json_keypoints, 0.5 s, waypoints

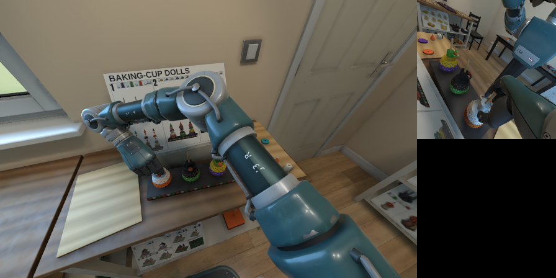R 452 79 876, 0 -22 -97, -85 -51 11, 22, tips 15 21 124, 15 73 125, 6 44 74, -10 41 65, -21 39 59. Base. Head -14 43. Camera 134 -21 1280, 71 -18 -69, -25 -97 0
{"arm": {"points": [451.2, 106.0, 993.1, 469.6, 90.0, 873.7, 433.7, 68.3, 878.6], "thumb": [14.9, 21.1, 124.3], "index": [15.0, 73.0, 125.5], "middle": [6.3, 43.7, 73.9], "ring": [-9.9, 41.3, 65.0], "little": [-21.1, 39.2, 59.4]}, "base": [0.0, 0.0, 0.000], "head": [-0.251, 0.752]}

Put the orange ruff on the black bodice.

{"arm": {"points": [451.2, 106.0, 1001.1, 469.6, 90.0, 881.7, 433.7, 68.2, 886.6], "thumb": [15.1, 22.0, 124.3], "index": [14.9, 72.8, 125.4], "middle": [6.3, 43.9, 73.5], "ring": [-9.9, 40.3, 66.0], "little": [-20.5, 38.6, 58.8]}, "base": [-0.2, 0.3, 0.000]}
